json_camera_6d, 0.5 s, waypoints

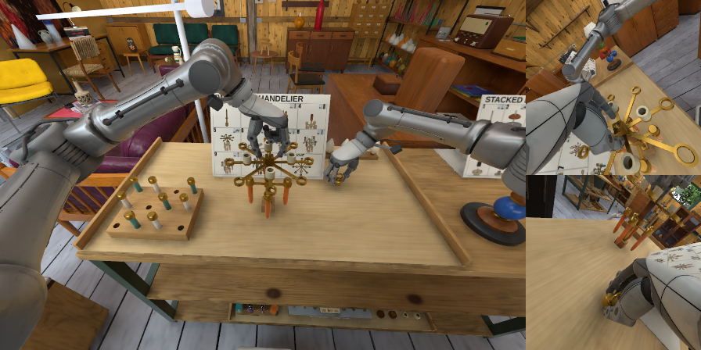R 268 17 716, 0 74 67, -97 16 -18, 20, tips 16 32 134, 26 69 136, 7 68 135, -11 46 60. L 17 -57 512, 2 76 65, -100 5 -3, 22, tips 14 -24 135, 16 -78 136, 7 -47 80, -11 -44 71. Base. Camera 1335, 0 -74 -68
{"right": {"position": [0.268, 0.017, 0.716], "rotation": [0.238, 0.655, -0.717, -0.971, 0.160, -0.176], "gripper": 0.020, "thumb": [0.016, 0.032, 0.134], "index": [0.026, 0.069, 0.136], "middle": [0.007, 0.068, 0.135], "ring": [-0.011, 0.046, 0.060]}, "left": {"position": [0.017, -0.057, 0.512], "rotation": [0.050, 0.653, -0.755, -0.999, 0.048, -0.025], "gripper": 0.022, "thumb": [0.014, -0.024, 0.135], "index": [0.016, -0.078, 0.136], "middle": [0.007, -0.047, 0.080], "ring": [-0.011, -0.044, 0.071]}, "base": [0.000, 0.000, 0.000]}

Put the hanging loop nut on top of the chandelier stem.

{"right": {"position": [0.255, -0.062, 0.634], "rotation": [0.517, 0.576, -0.633, -0.856, 0.352, -0.378], "gripper": 0.005, "thumb": [0.018, 0.048, 0.129], "index": [0.025, 0.059, 0.133], "middle": [0.007, 0.061, 0.132], "ring": [-0.011, 0.046, 0.060]}, "left": {"position": [-0.045, -0.092, 0.492], "rotation": [0.110, 0.657, -0.745, -0.994, 0.076, -0.079], "gripper": 0.021, "thumb": [0.014, -0.025, 0.135], "index": [0.016, -0.077, 0.136], "middle": [0.007, -0.047, 0.079], "ring": [-0.011, -0.044, 0.071]}, "base": [0.000, 0.000, 0.000]}
